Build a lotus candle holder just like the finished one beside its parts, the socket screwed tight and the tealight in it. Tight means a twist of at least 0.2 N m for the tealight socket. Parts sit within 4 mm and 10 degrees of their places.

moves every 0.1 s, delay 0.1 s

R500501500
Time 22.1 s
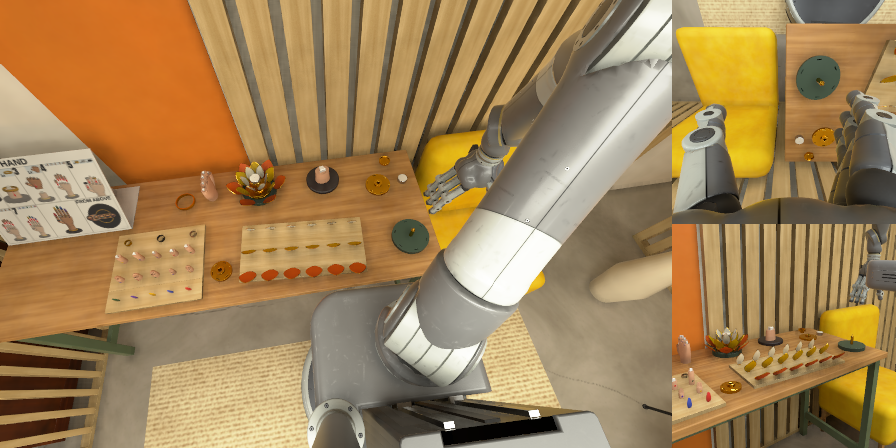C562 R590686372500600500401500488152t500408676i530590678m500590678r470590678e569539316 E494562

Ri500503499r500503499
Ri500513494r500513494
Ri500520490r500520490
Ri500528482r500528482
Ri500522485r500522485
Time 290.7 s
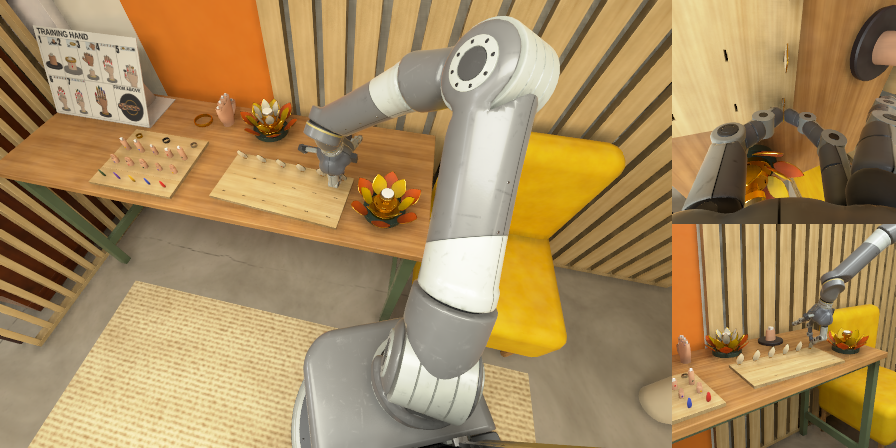C556 R502674417513593536527462588000t500488675i530617664m500508678r470621660e548551336 E490556

R505473496500516500500i500493505r500492506
R509471495500528500500i500494504r500492506
R512473494500535500500r500492505
R514478492500538500500r500492505e488495496
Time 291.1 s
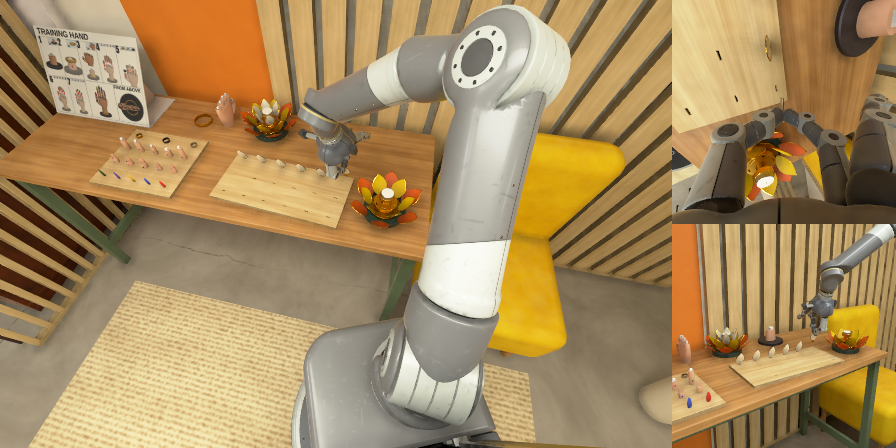C556 R505662415523592530553462576000t500488675i530607671m500508678r470612667e543545331 E490556

R515482492499539500500i500502498r500492505e490500501
R515485493499540500500r500492505e490501503
R515487493500540500500r500492504e491503504
R515489492500539500500r500493504e494504505
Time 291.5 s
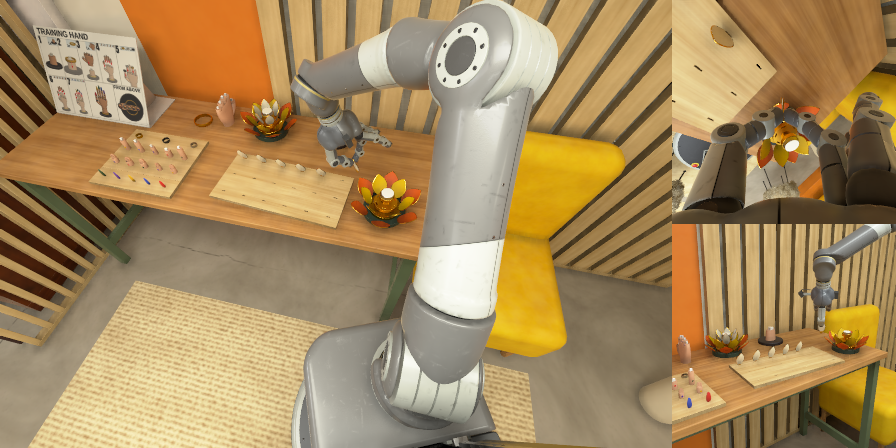C556 R512654411535593512587463532000t500488675i530602674m500508678r470602673e539546332 E490556

R516492492500539500500e496505507
R516495493499539499500r500496502e498507508
R517498492499539499500e501507508
R517501492500538500500e504506506
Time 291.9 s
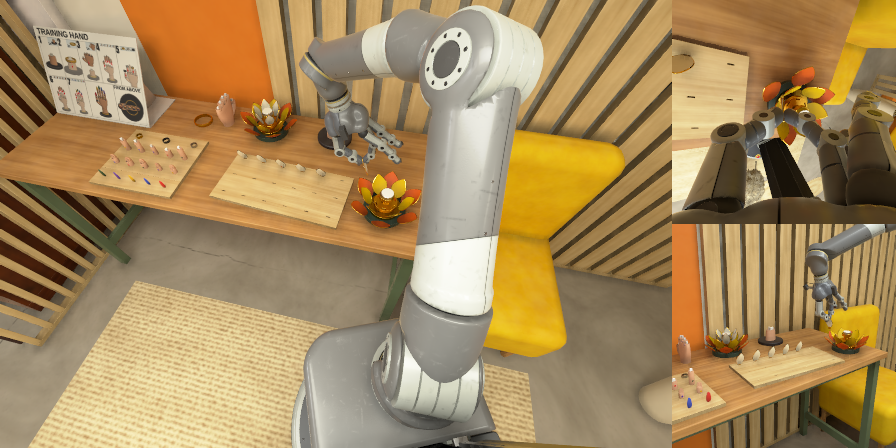C556 R519650407536593490590463477000t500488675i530602674m500508678r470596676e539548335 E490556

R517506492500535500500e507507505
R515512492500530500500e509507505
R511519493500518500500e508505504
R508523494e506504504
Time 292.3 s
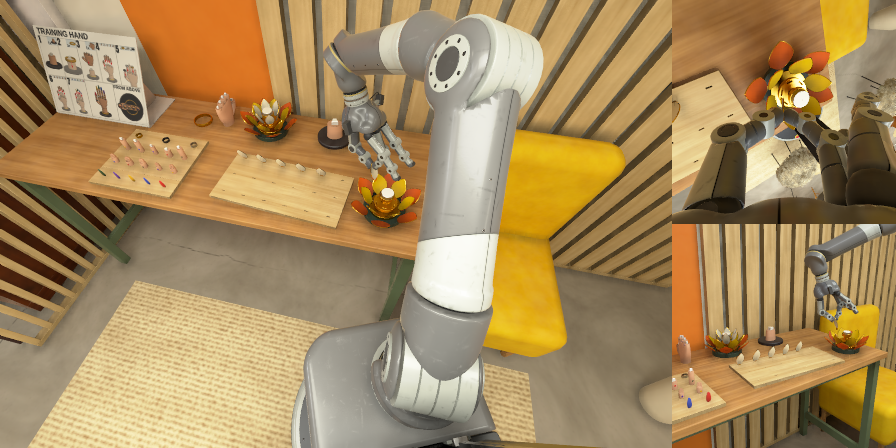C556 R525653404527593475568463436000t500488675i530602674m500508678r470594677e543551337 E490556

R505522495e505503503
R504517496500500500500
R502510497
hold
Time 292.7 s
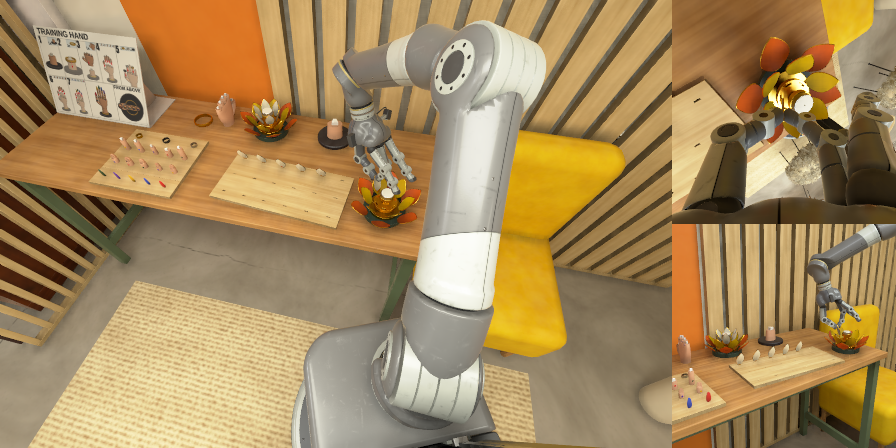C556 R528661401526593474566463435000t500488675i530602674m500508678r470594677e544553339 E490556

hold
hold
hold
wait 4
R501502500501503499500
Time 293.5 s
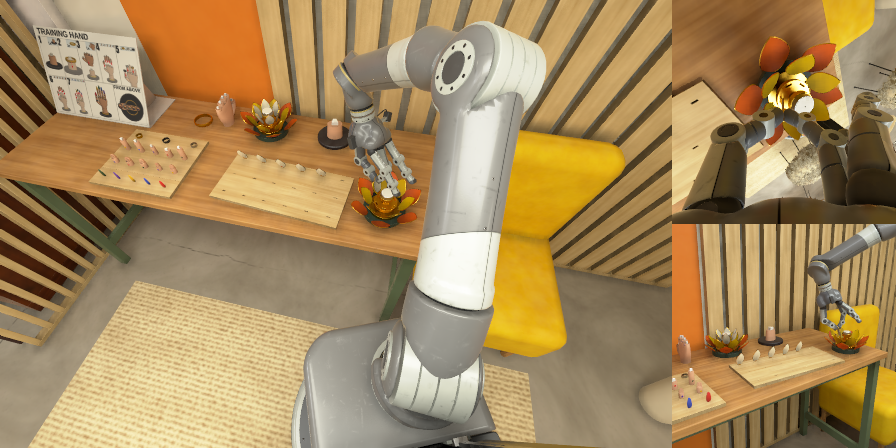C556 R527661401526593474566463435000t500488675i530602674m500508678r470594677e544553339 E490556

R501504499503506499500
R500505498
R500504498501501500500
R500505498
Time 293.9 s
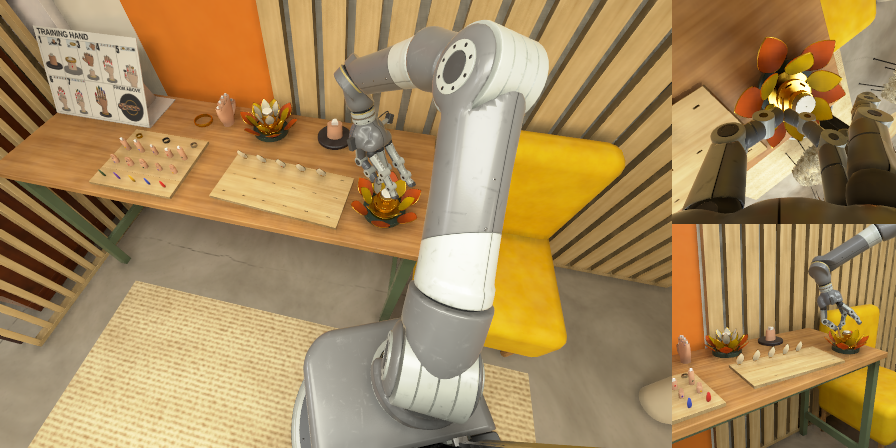C556 R528663401526593475562464430000t500488675i530602674m500508678r470594677e545552338 E490556

R500505498
R500504499
R500504500
R500505501
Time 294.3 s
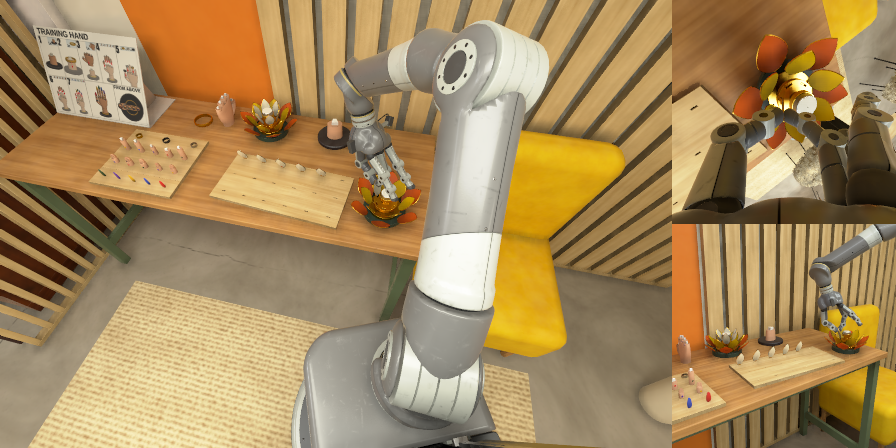C556 R528664400526593475562465430000t500488675i530602674m500508678r470594677e545553339 E490556

R500504500
R500503500
hold
hold
R501501500t500504498i500503498m500493497
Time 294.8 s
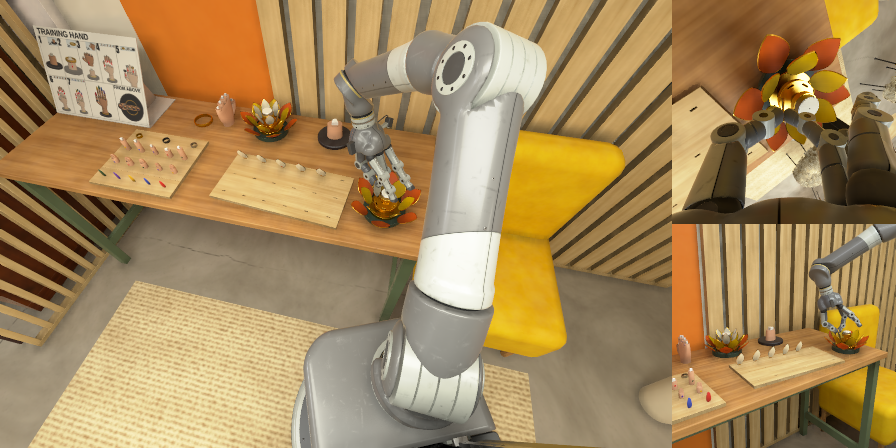C556 R528665401526593475562465430000t500488675i530602674m500508678r470594677e545553339 E490556

R501500499t500499500i500501500m500499500
Rt500498500m500501500
Rt500497500m500503500
Rt500497500m500504500
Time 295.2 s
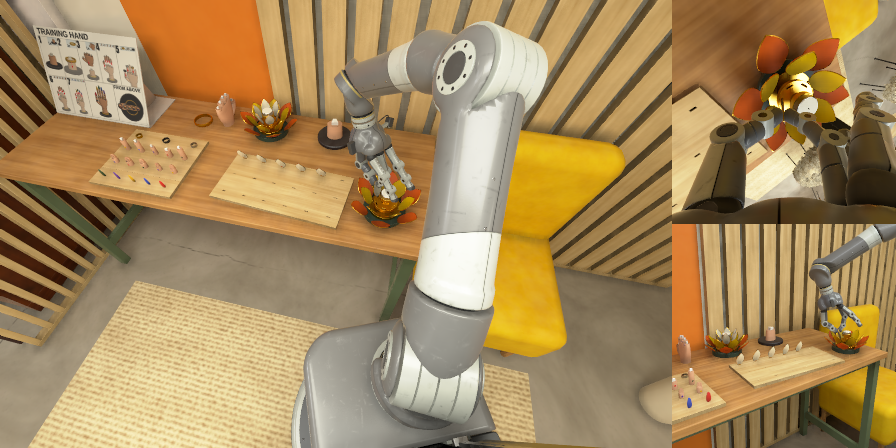C556 R528665400526593475562465430000t500486676i530602674m500509678r470594677e545553339 E490556

Rt500493500i500507496m500509500r500509496
Rt500495500i500513491m500507500r500517491
Rt500496500i500511492r500523486
R499499501i500510493m500502500r500519487
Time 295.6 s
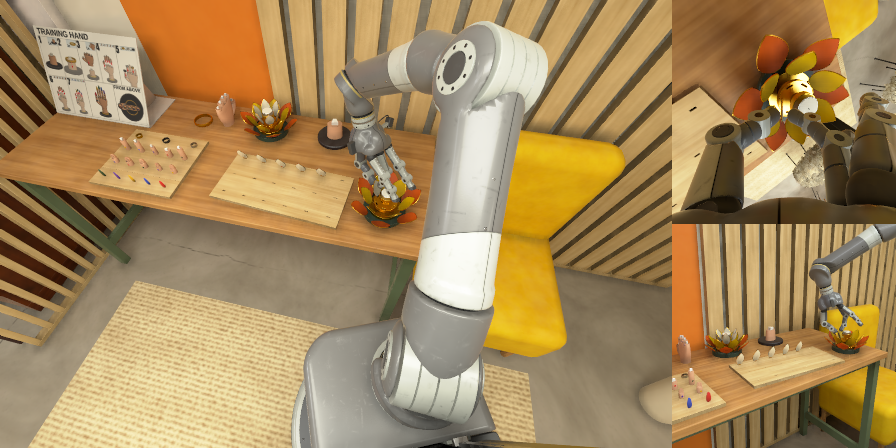C556 R528665400526593475562465430012t500481676i530610669m500517678r470606671e545553339 E490556

R497492503i500511491
R495483505i500510492r500507494
R492478506500498500500i500507494r500504496
R489479506500493500500r500503497
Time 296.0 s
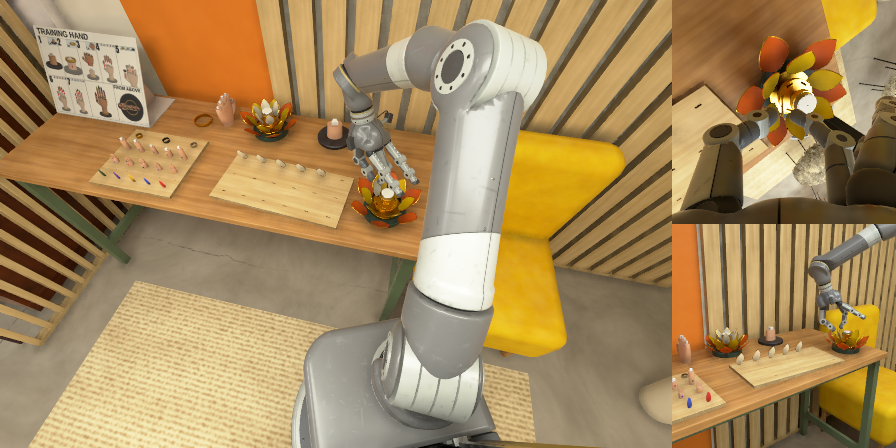C556 R526659402526593475563465430015t500480676i530622659m500518678r470621660e543551338 E490556

R483486507499482500500i500501499r500504496e492496497
R478494507499472500500r500503497e490497498
R474499507499466500500i500502498e488496497
R472500506500463499500e488494495
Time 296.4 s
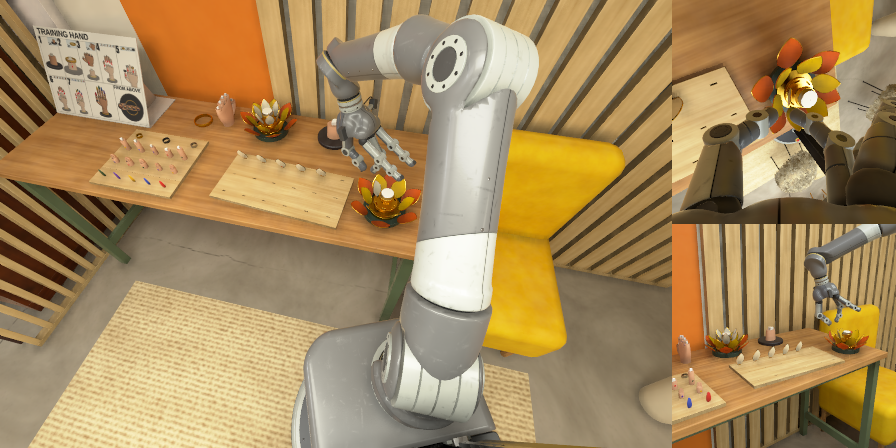C556 R518654405532593484582464455015t500480676i530623659m500518678r470620661e538550337 E490556

R473501506500462499500r500503497e490493493
R473502506500462500500i500503497r500503497e493492493
R474503506500463500500r500503497e496492492
R474503505500463500500r500507494e498493492
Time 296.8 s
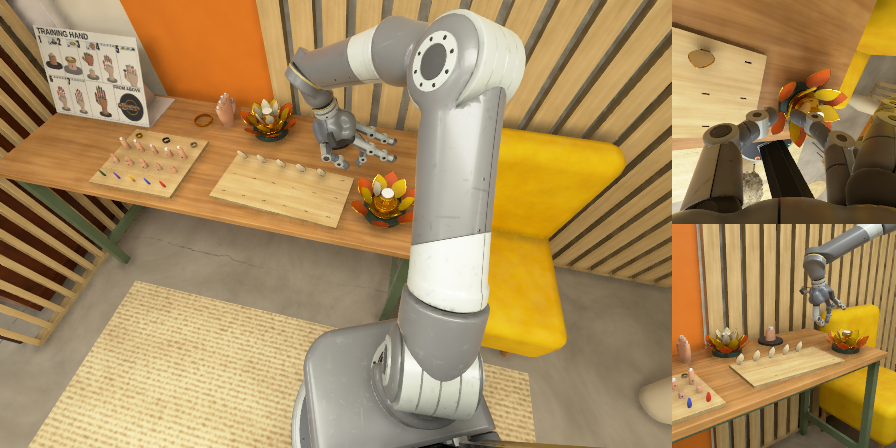C556 R506654408536593504593463508015t500480676i530622659m500518678r470618663e535548335 E490556

R474504505500463500500e501493492
R475504506501463500500e504494493
R475504506501463500500r500503497e506495494
R476504506500463500500
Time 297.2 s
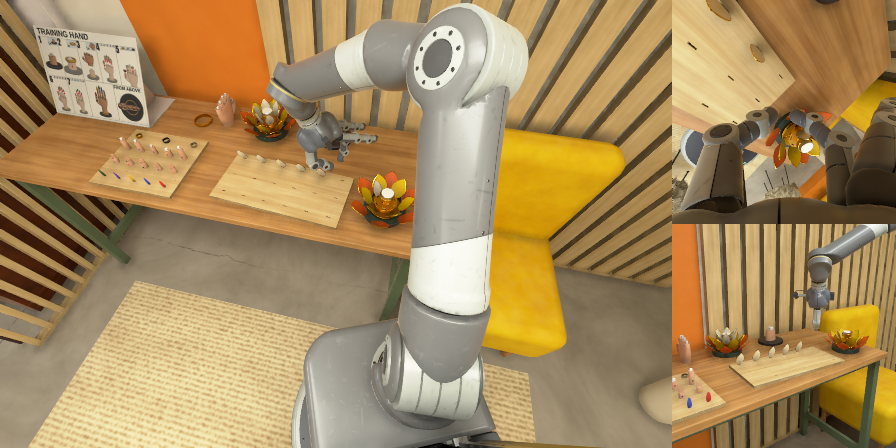C556 R494655411529593524572463558015t500480676i530622659m500518678r470624657e536546333 E490556

R478505507500465500500
R481508507500468501500
R487511507500476501500
R493513507501486501500
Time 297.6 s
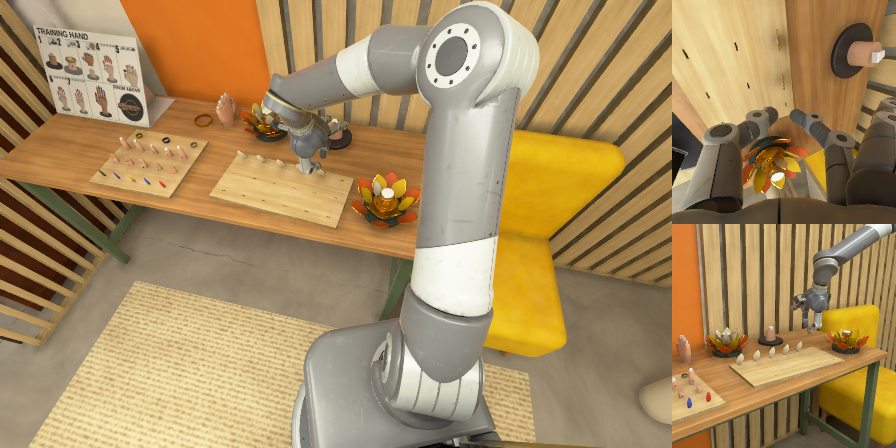C556 R484658415514593535534463586015t500480676i530622659m500518678r470625657e539547334 E490556

R498514506501494501500
R501513505e504507507
R501508503
R501503501500500500500
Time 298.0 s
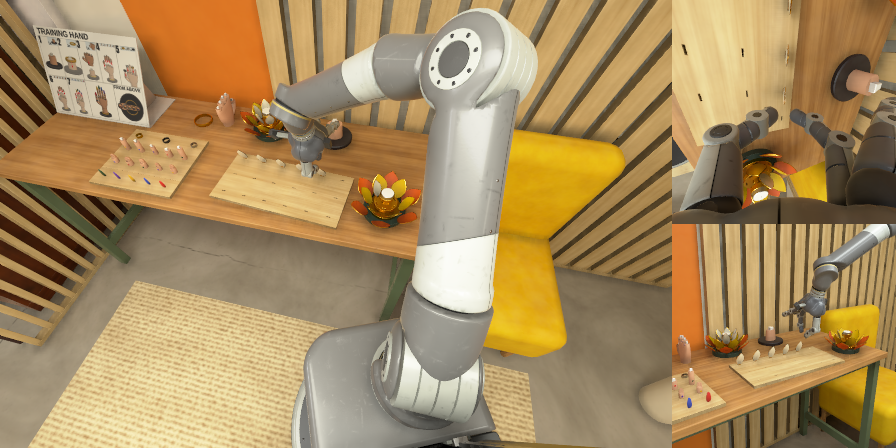C556 R483663417511593536526462589015t500480676i530622659m500518678r470625657e540550336 E490556

hold
hold
R502509503
R504517507500500501500
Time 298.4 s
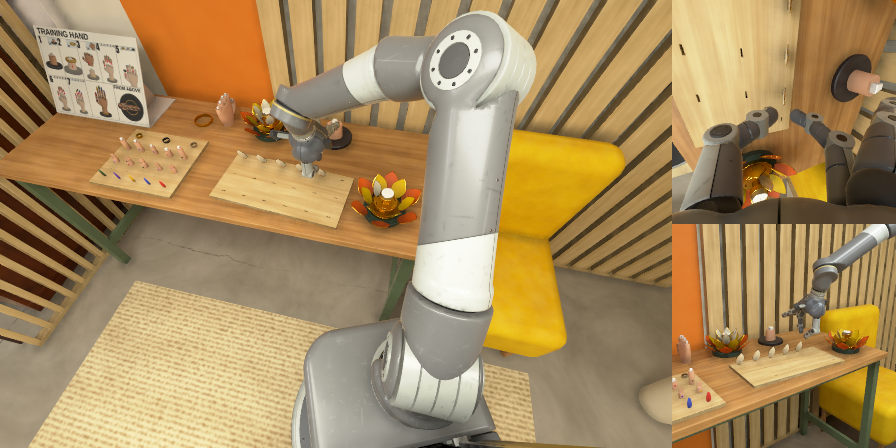C556 R483663417511593536526462589015t500480676i530622659m500518678r470625657e540550337 E490556

R504521508
R504521508t500503500i500502498m500496500
R502519507t500504500m500495500
R501516505t500504500m500495500
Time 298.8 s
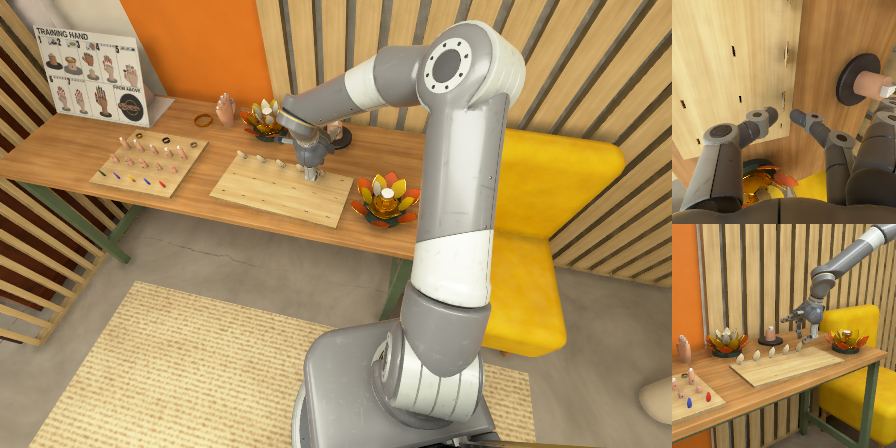C556 R485672421510593536526463589012t500481676i530622659m500517678r470625657e540555342 E490556

R501509503t500504500m500495500
Rt500504500m500495500
R500501500t500504500m500495500
Rt500504500m500495500
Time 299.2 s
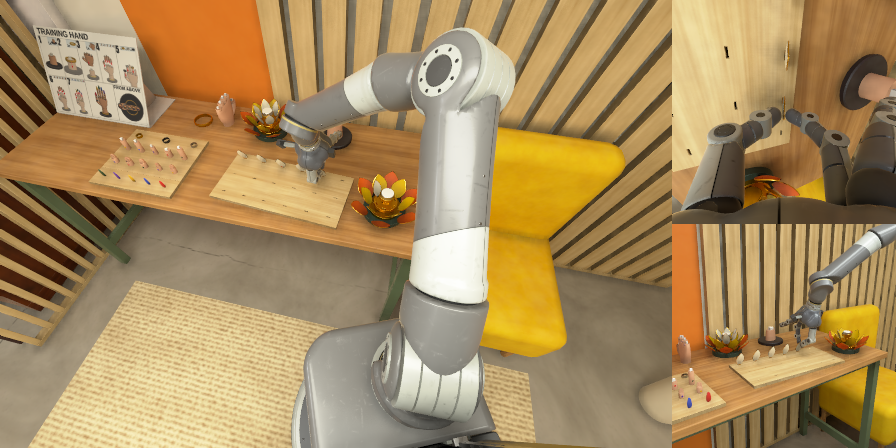C556 R485675422510593536526462589002t500485676i530621660m500511678r470625657e539556343 E490556

Rt500504500
Rt500501499m500496498r500499501
R500500500t500504497i500500499m500491495r500495504
R501492500500501500500t500508496i500496503m500485493r500493506
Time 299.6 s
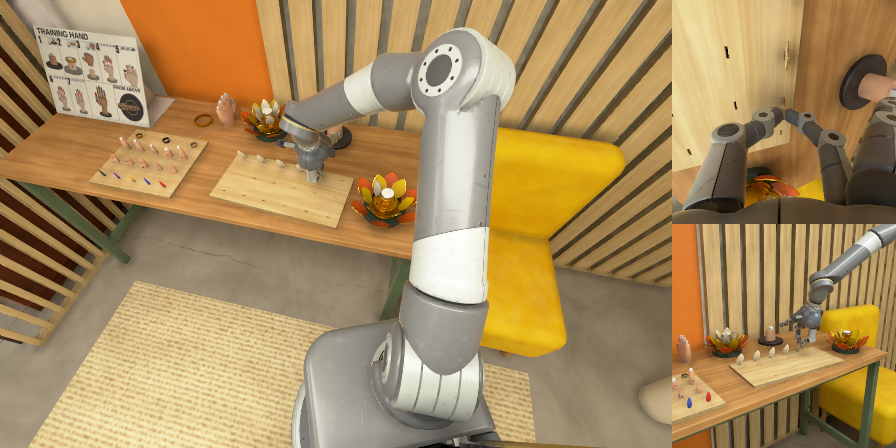C556 R485675422510593536526462589000t500487676i530621661m500508678r470623658e539556343 E490556

R502481498500502500500i500493506m500486493r500492506
R509473490500508500500i500494505m500487494r500492506e505482483
R518469482500516500500i500495503r500492506e505477477
R526469474499523500500t500508497i500496503r500492505
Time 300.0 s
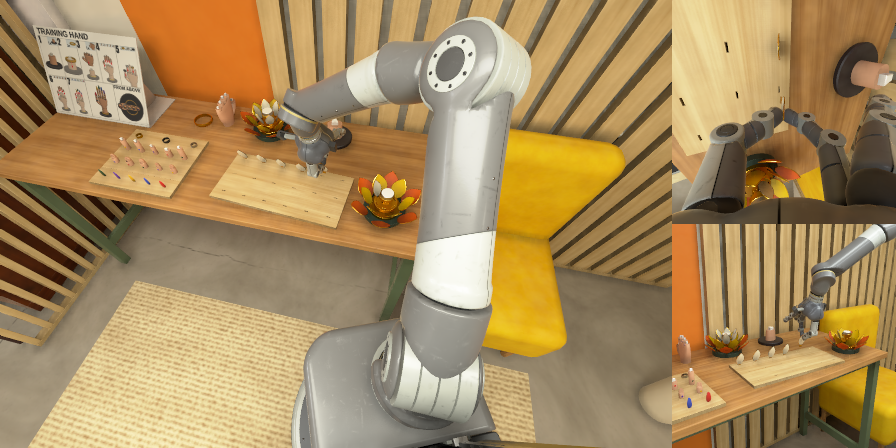C556 R490664418514593535538462585000t500487675i530611668m500507677r470614665e541549336 E490556

R531472468499528500500i500498502r500492505
R535477465499530500500r500492505
R538481464499531500500r500492505
R540486463498533499500i500498501r500492505e503482472
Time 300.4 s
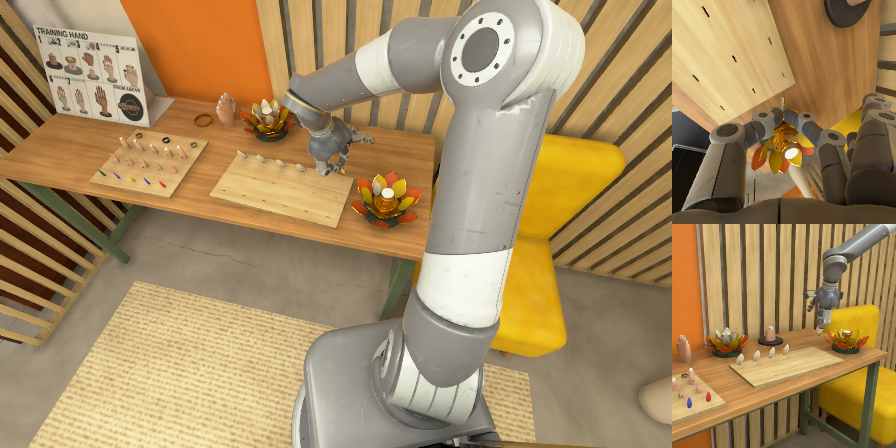C556 R505652403527593526571463560000t500488675i530608670m500507677r470604671e542538322 E490556

R539492464498532499500i500496502r500491504e504486477
R534504471498527500500
R527514479499520500500i500496502r500495502
R519520490499511499500i500495503
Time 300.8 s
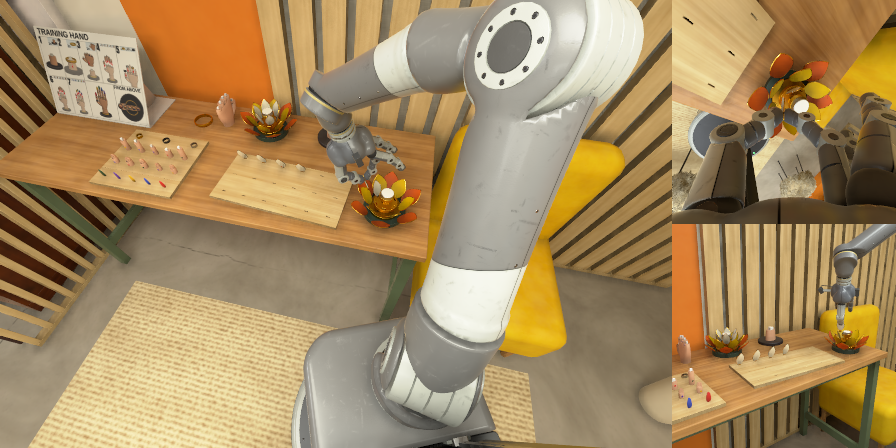C556 R520653390534593512589464528000t500488675i530604672m500507677r470595676e543534315 E490556

R511521498
R507519502
R505516502
R503509500
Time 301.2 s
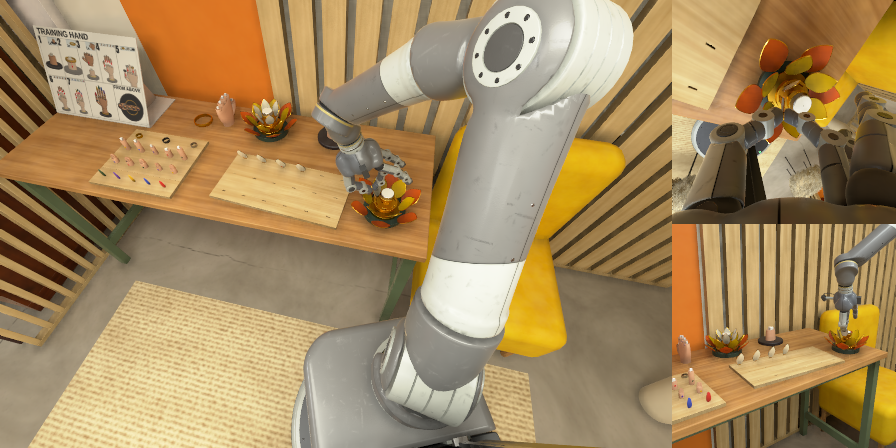C556 R524661390535593510590464525000t500488675i530600675m500507677r470594676e545537319 E490556

hold
hold
hold
hold
hold
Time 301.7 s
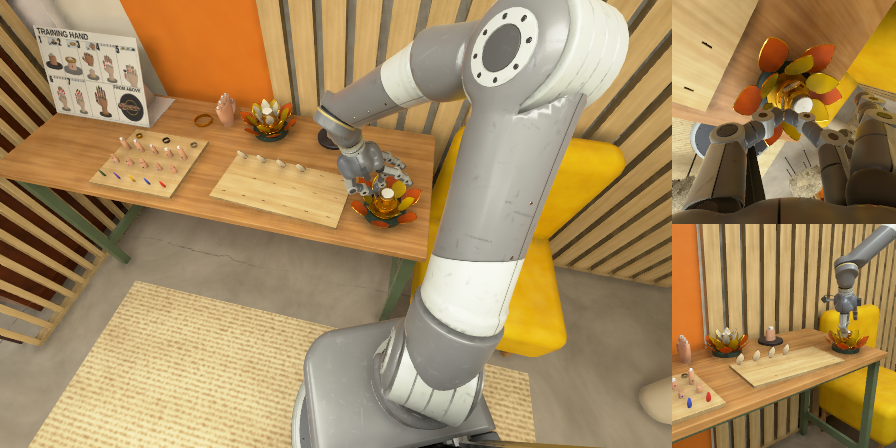C556 R524661390535593510590463525000t500488675i530600675m500507677r470594676e545537320 E490556

hold
hold
hold
R500503498500497500500
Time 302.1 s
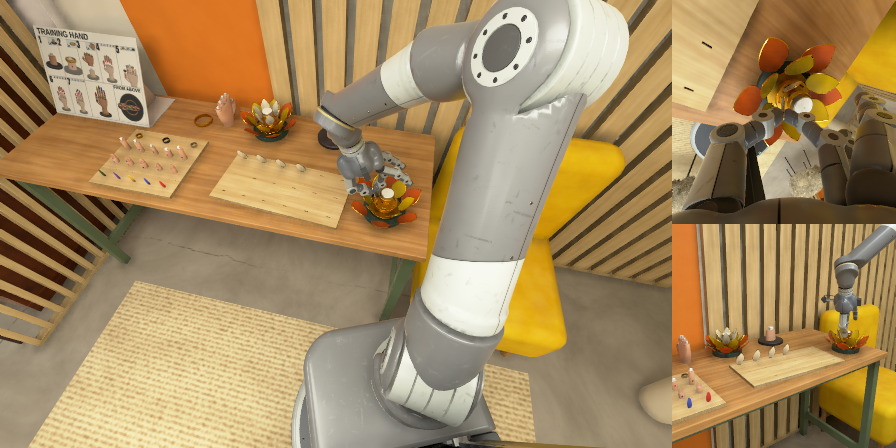C556 R524661390535593510590463525000t500488675i530600675m500507677r470594676e545537320 E490556

R500505497500494500500
R500505497
R501504498500498501500
R502505499
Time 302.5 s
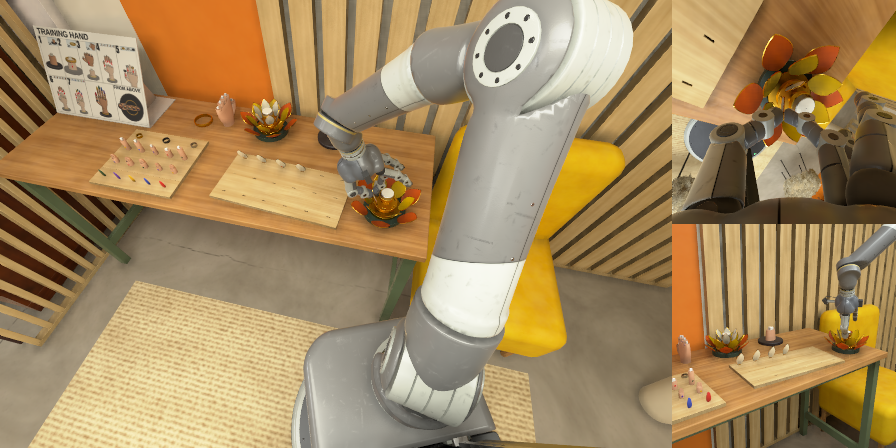C556 R524663389534593512588464531000t500488675i530600675m500507677r470594676e545536319 E490556

R503505499500500500500
R501505500
R500504501
R500504500
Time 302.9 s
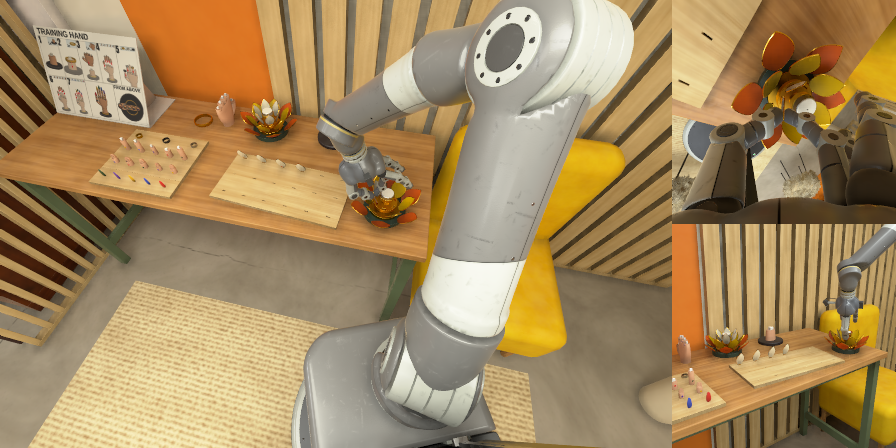C556 R525664389534593512588464531000t500488675i530600675m500507677r470594676e545537319 E490556

R500504500
hold
hold
R500501500
hold
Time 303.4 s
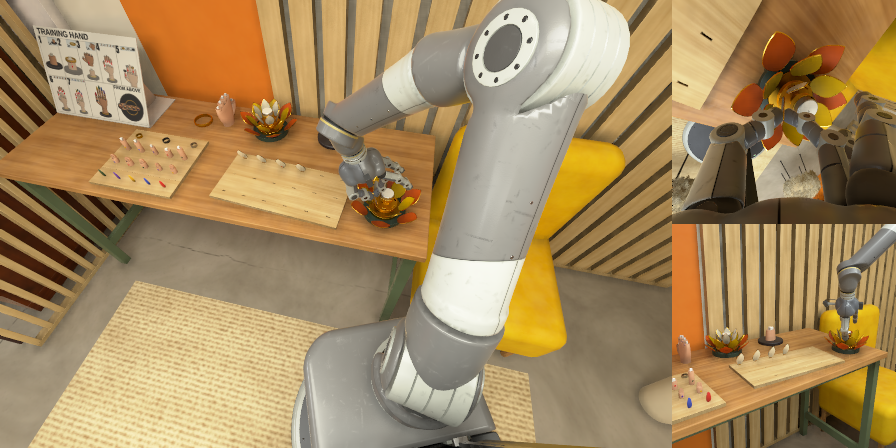C556 R525665389534593512588464531000t500488675i530600675m500507677r470594676e545537320 E490556

Rt500506497m500491496
Rt500502499m500497499
R500500500t500499500m500501500
Rt500498500m500502500
Rt500497500m500503500
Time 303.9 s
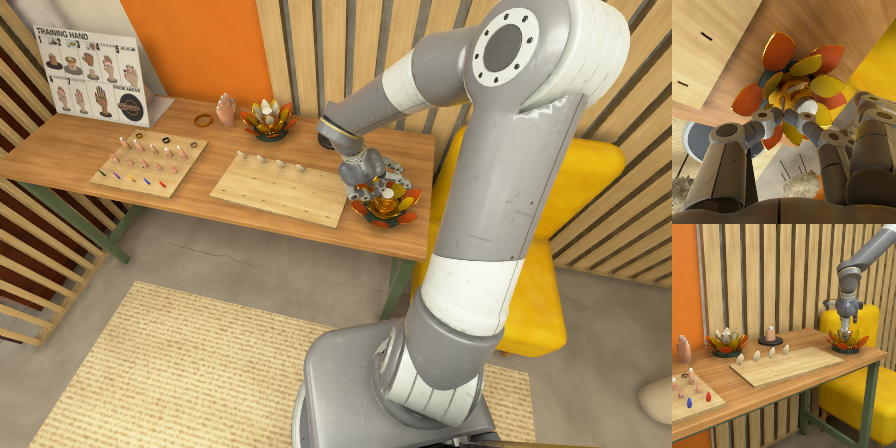C556 R525665389534593512588464531000t500486675i530600675m500509678r470594676e545537320 E490556

Rt500496500m500504500
Rt500493500i500512492m500508500r500514493
Rt500495500i500518488r500520489
Ri500519487r500522486
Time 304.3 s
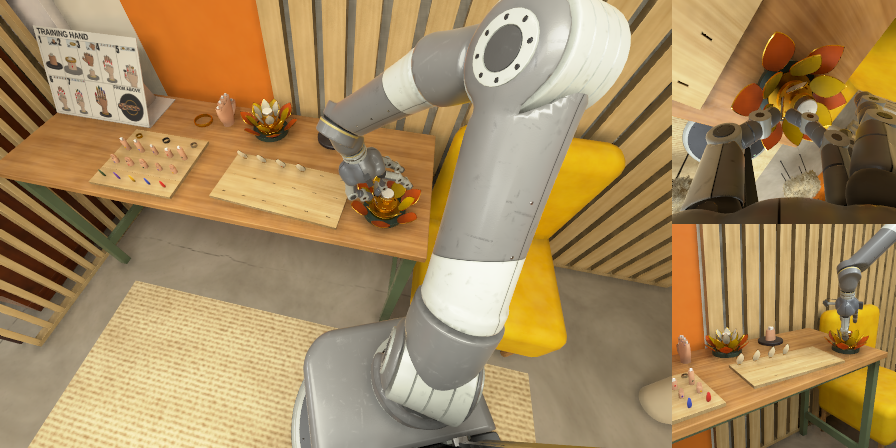C556 R525665389534593512588464531009t500482675i530605672m500515678r470601673e545537320 E490556

R499500500i500514489r500516489
R497492499i500509493r500512491
R493484498r500507494e499493488
R490479497i500503497
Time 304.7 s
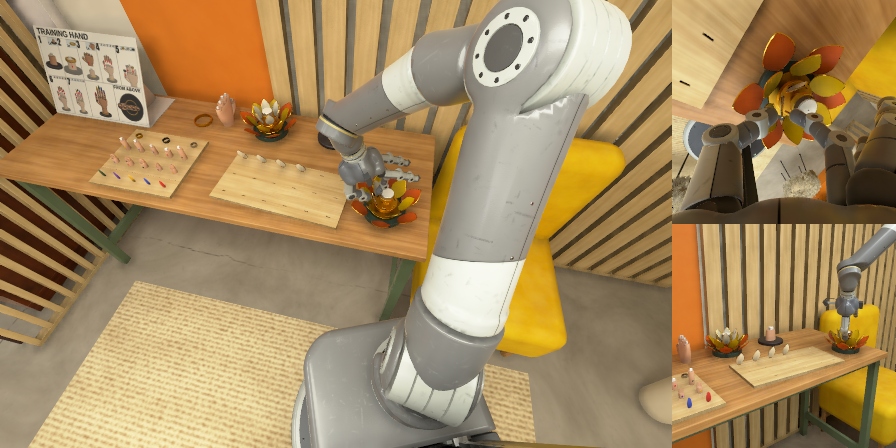C556 R524662388534593512588464531015t500480675i530623658m500518678r470623659e545536317 E490556

R487479500500499501500r500501499
R474485509502494503500i500501499r500503497
R462493519504489505500t500500501i500503497r500503497
R455499526504485505500i500503497r500505496
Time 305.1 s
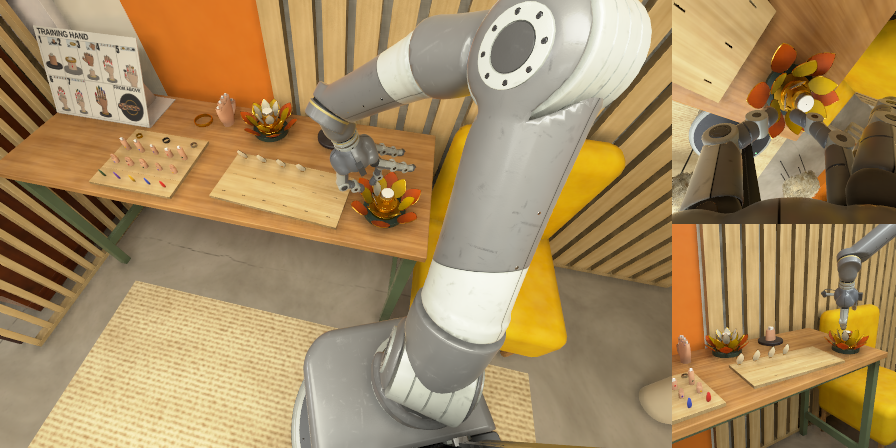C556 R514654391530594517587466536015t500480675i530621660m500518678r470621660e542534316 E490556

R452502529503482504500i500504496e496512521
R451504529503479502500r500505496e495515524
R451505529502477500500i500505496r500504496
R451505529502474498500r500502498
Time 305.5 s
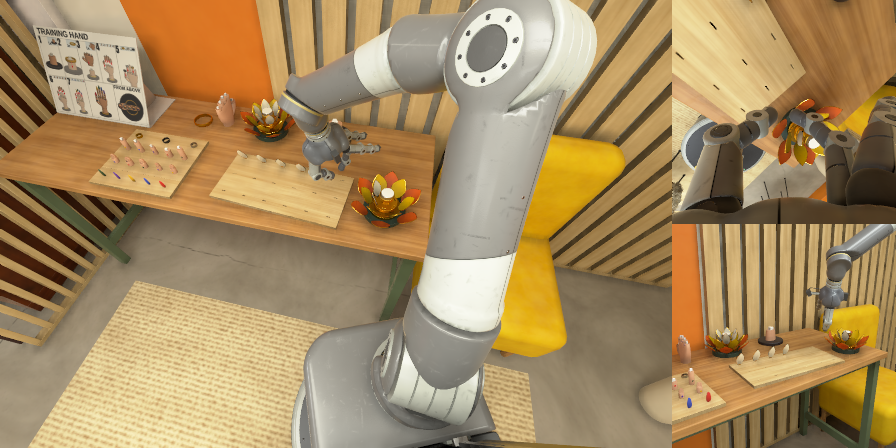C556 R493654403520594527575467558015t500479676i530621660m500518678r470624658e539541327 E490556

R452506530501472497500i500504496
R455508529500471495500i500501499
R460509527500472494500
R473512521501480495500e489518518
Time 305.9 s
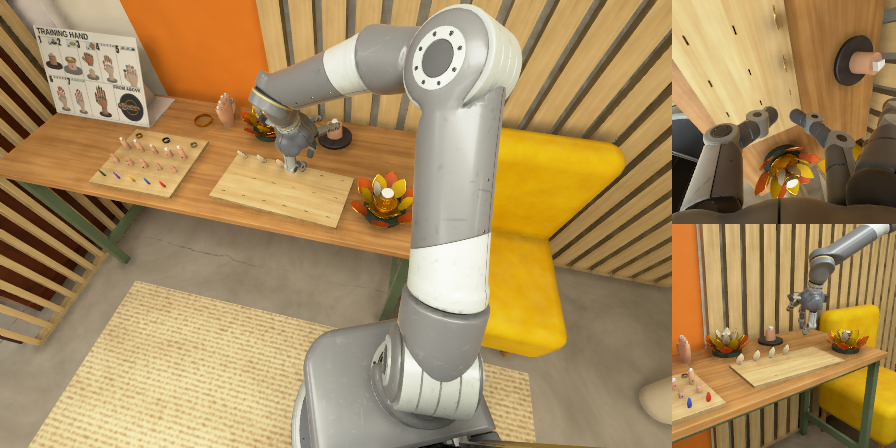C556 R472657416513593534541464584015t500480676i530625657m500518678r470625657e530551338 E490556

R487515514501488497500
R497515509
R501512505
R501507502
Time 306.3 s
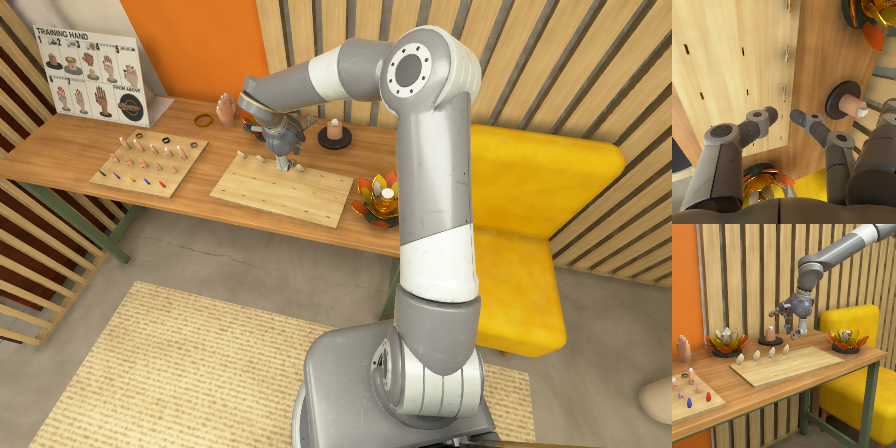C556 R466662422511593536527463589015t500480676i530624657m500518678r470625656e529556343 E490556

hold
R500501500500499500500
hold
hold
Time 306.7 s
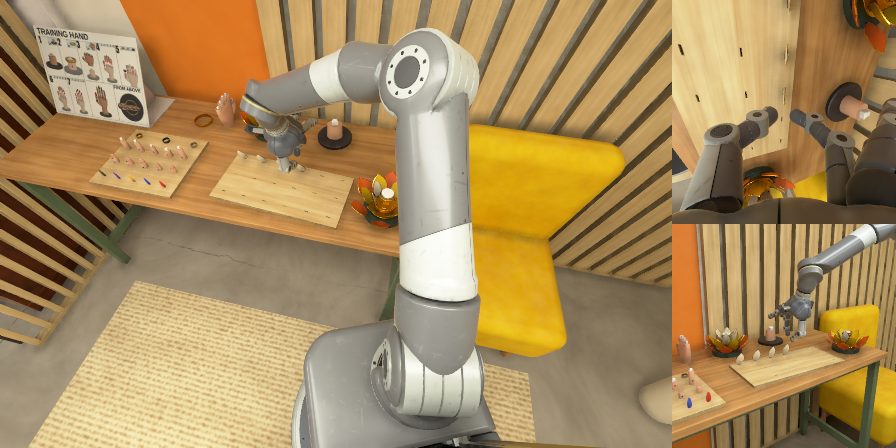C556 R466663422511593536526462589015t500480676i530624657m500518678r470625656e529557343 E490556

R501509504
R502517507500500501500
R503521509
R503520508t500505500m500496500
